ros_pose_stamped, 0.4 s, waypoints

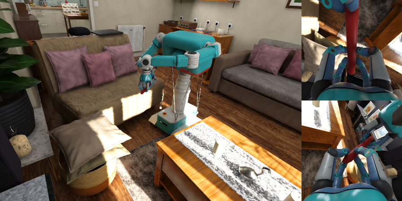R 495 24 721, 55 75 -37, 75 -64 -17, 20, tips 0 -17 123, 16 0 124, 0 16 124, -17 0 124. L 587 70 720, 0 0 -100, -94 34 0, 27, tips 0 20 122, 20 0 122, 0 -20 122, -20 0 122. Base. Camera 1288 844 1271, -60 -61 -52, -74 67 6
right_pose: {position: {x: 0.4947, y: 0.0236, z: 0.7214}, orientation: {x: -0.770, y: -0.301, z: -0.476, w: 0.299}}
right_gripper: {position: 0.0199}
right_thumb: {thumb_x: 0.0000, thumb_y: -0.0169, thumb_z: 0.1233}
right_index: {index_x: 0.0164, index_y: 0.0000, index_z: 0.1238}
right_middle: {middle_x: 0.0000, middle_y: 0.0165, middle_z: 0.1236}
right_ring: {ring_x: -0.0168, ring_y: 0.0000, ring_z: 0.1240}
left_pose: {position: {x: 0.5866, y: 0.0695, z: 0.7200}, orientation: {x: -0.576, y: 0.818, z: 0.000, w: 0.001}}
left_gripper: {position: 0.0265}
left_thumb: {thumb_x: 0.0000, thumb_y: 0.0198, thumb_z: 0.1222}
left_index: {index_x: 0.0198, index_y: 0.0000, index_z: 0.1223}
left_middle: {middle_x: 0.0000, middle_y: -0.0201, middle_z: 0.1222}
left_ring: {ring_x: -0.0197, ring_y: 0.0000, ring_z: 0.1221}
base: {forward: 0.0000, left: 0.0000, turn_left: 0.000}

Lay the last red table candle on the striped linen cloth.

right_pose: {position: {x: 0.4947, y: 0.0237, z: 0.7213}, orientation: {x: -0.770, y: -0.301, z: -0.476, w: 0.299}}
right_gripper: {position: 0.0030}
right_thumb: {thumb_x: 0.0000, thumb_y: 0.0046, thumb_z: 0.1099}
right_index: {index_x: -0.0150, index_y: 0.0000, index_z: 0.1015}
right_middle: {middle_x: 0.0000, middle_y: -0.0139, middle_z: 0.1022}
right_ring: {ring_x: 0.0147, ring_y: 0.0000, ring_z: 0.1016}
left_pose: {position: {x: 0.5872, y: 0.0697, z: 0.7204}, orientation: {x: -0.576, y: 0.818, z: 0.001, w: 0.001}}
left_gripper: {position: 0.0372}
left_thumb: {thumb_x: 0.0000, thumb_y: 0.0268, thumb_z: 0.1227}
left_index: {index_x: 0.0269, index_y: 0.0000, index_z: 0.1228}
left_middle: {middle_x: 0.0000, middle_y: -0.0270, middle_z: 0.1227}
left_ring: {ring_x: -0.0271, ring_y: 0.0000, ring_z: 0.1228}
